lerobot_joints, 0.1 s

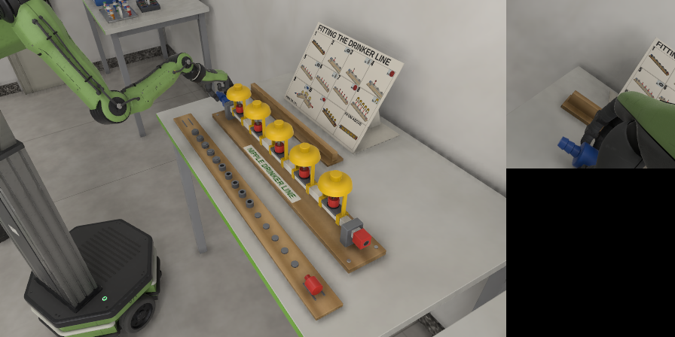R joints 7 22 91 -55 32, 559 -349 66, 19 -6 -98, 88 -43 20, 22, tips 16 26 124, 24 64 125, 5 62 125, -10 43 56. Torso joints 786. Base. Camera -424 -1234 786, 61 48 -63, 57 -82 -7
{"j1.pos": 7.3, "j2.pos": 22.2, "j3.pos": 91.4, "j4.pos": -55.1, "j5.pos": 32.2, "grip.pos": 23, "thumb_x.pos": 15.6, "thumb_y.pos": 26.0, "thumb_z.pos": 123.9, "index_x.pos": 23.9, "index_y.pos": 63.8, "index_z.pos": 125.1, "middle_x.pos": 5.3, "middle_y.pos": 61.9, "middle_z.pos": 125.1, "ring_x.pos": -10.0, "ring_y.pos": 43.4, "ring_z.pos": 55.6, "t1.pos": 786.4, "forward.pos": 0.0, "left.pos": 0.0, "turn_left.pos": 0.0}

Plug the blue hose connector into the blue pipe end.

{"j1.pos": 7.5, "j2.pos": 22.3, "j3.pos": 91.3, "j4.pos": -55.8, "j5.pos": 32.3, "grip.pos": 7, "thumb_x.pos": 18.5, "thumb_y.pos": 65.9, "thumb_z.pos": 106.0, "index_x.pos": 20.6, "index_y.pos": 44.6, "index_z.pos": 117.2, "middle_x.pos": 5.5, "middle_y.pos": 45.1, "middle_z.pos": 116.7, "ring_x.pos": -10.0, "ring_y.pos": 43.0, "ring_z.pos": 56.0, "t1.pos": 786.4, "forward.pos": 0.0, "left.pos": 0.0, "turn_left.pos": 0.0}
